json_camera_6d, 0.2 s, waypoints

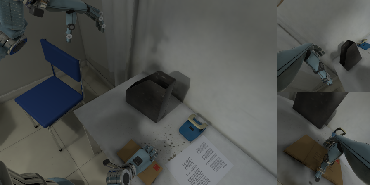R 8 342 835, -8 64 76, 68 -53 51, 108, tips 16 15 122, 25 163 123, 7 163 123, -11 164 118, -28 161 97. L -192 -215 597, -7 65 76, -74 47 -47, 108, tips 16 -23 126, 25 -155 127, 7 -155 127, -11 -156 122, -28 -156 103. Camera 875, 7 -65 -76
{"right": {"position": [0.008, 0.342, 0.835], "rotation": [-0.731, -0.556, 0.396, 0.678, -0.527, 0.512], "gripper": 0.108, "thumb": [0.016, 0.015, 0.122], "index": [0.025, 0.163, 0.123], "middle": [0.007, 0.163, 0.123], "ring": [-0.011, 0.164, 0.118], "little": [-0.028, 0.161, 0.097]}, "left": {"position": [-0.192, -0.215, 0.597], "rotation": [0.666, 0.599, -0.445, -0.743, 0.473, -0.474], "gripper": 0.108, "thumb": [0.016, -0.023, 0.126], "index": [0.025, -0.155, 0.127], "middle": [0.007, -0.155, 0.127], "ring": [-0.011, -0.156, 0.122], "little": [-0.028, -0.156, 0.103]}}

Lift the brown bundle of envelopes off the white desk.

{"right": {"position": [0.007, 0.345, 0.837], "rotation": [-0.731, -0.556, 0.395, 0.678, -0.527, 0.512], "gripper": 0.108, "thumb": [0.016, 0.015, 0.122], "index": [0.025, 0.163, 0.123], "middle": [0.007, 0.162, 0.123], "ring": [-0.011, 0.164, 0.118], "little": [-0.028, 0.162, 0.098]}, "left": {"position": [-0.192, -0.215, 0.597], "rotation": [0.666, 0.599, -0.445, -0.743, 0.473, -0.474], "gripper": 0.108, "thumb": [0.016, -0.023, 0.126], "index": [0.025, -0.155, 0.127], "middle": [0.007, -0.155, 0.127], "ring": [-0.011, -0.156, 0.122], "little": [-0.028, -0.156, 0.103]}}
